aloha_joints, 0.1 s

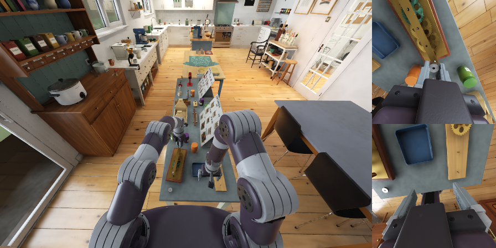R joints -12 21 34 119 0 6 12, 325 -131 134, 0 0 -100, 0 -100 0, 94. L joints -15 63 10 57 0 50 151, 575 48 123, 0 0 -100, 70 71 -1, 25. Torso joints 809. Base. Camera 26 0 868, 72 0 -70, 0 -100 0
[-0.266, 1.099, 0.180, 0.994, 0.006, 0.868, 2.629, 0.26, -0.217, 0.366, 0.590, 2.082, 0.001, 0.104, 0.216, 1.00, 0.809, 0.000, 0.000, 0.000]

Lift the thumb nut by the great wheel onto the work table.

[-0.279, 1.088, 0.186, 1.006, 0.005, 0.863, 2.573, 0.22, -0.217, 0.366, 0.590, 2.082, 0.001, 0.104, 0.216, 1.00, 0.809, 0.000, 0.000, 0.000]
